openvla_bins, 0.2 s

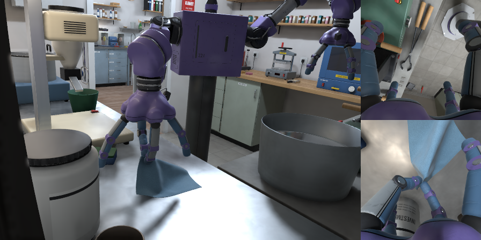R -89 96 712, -7 95 30, 40 30 -86, 0, tips 0 -9 179, 115 0 177, 1 10 179, -116 0 177. L 641 -207 1162, -7 95 31, -96 2 -28, 195, tips 0 110 179, 110 0 179, 0 -110 179, -110 0 179. Camera 414, 7 -95 -31

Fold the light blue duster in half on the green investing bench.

126 122 129 118 114 116 0 128 128 128 128 128 128 128 128 128 128 128 128 128 128 128 128 128 128 255 128 128 128 128 128 128 128 128 128 128 128 128
